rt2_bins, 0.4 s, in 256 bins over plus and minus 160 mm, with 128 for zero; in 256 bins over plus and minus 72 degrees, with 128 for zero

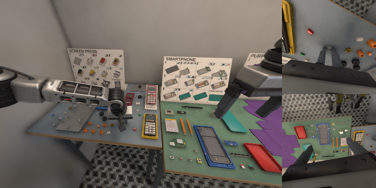R 289 -277 250, 0 0 -100, 0 100 0, 110. L 447 82 17, 24 1 -97, -2 100 0, 19. Base. Camera 127 -3 442, 80 -3 -60, -3 -100 0

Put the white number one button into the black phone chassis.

0 128 128 128 128 128 128 0 128 128 128 128 128 128 239 128 128 128
